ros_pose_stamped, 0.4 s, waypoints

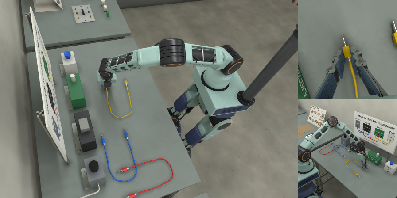R 568 -193 26, 0 -35 -94, -100 1 0, 16. Camera 642 589 1061, -24 -52 -82, -96 24 13
pose: {position: {x: 0.5683, y: -0.1932, z: 0.0260}, orientation: {x: 0.693, y: -0.699, z: 0.124, w: 0.124}}
gripper: {position: 0.0164}

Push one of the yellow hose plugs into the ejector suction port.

pose: {position: {x: 0.5697, y: -0.1887, z: 0.0449}, orientation: {x: 0.726, y: -0.665, z: 0.130, w: 0.118}}
gripper: {position: 0.0000}
